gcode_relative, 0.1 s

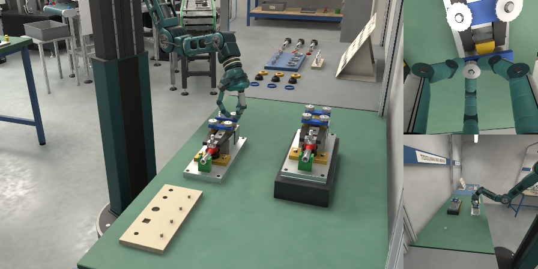R 583 -33 129, 0 0 -100, -96 27 0, 22, tips 0 -19 152, 17 10 152, -17 10 152. Base. Camera 1481 -1060 699, -65 63 -43, 70 71 -2

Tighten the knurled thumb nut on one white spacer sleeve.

G91 G1 X0.4 Y-0.3 Z0.3 A0.0 B0.0 C-3.5 S6.2
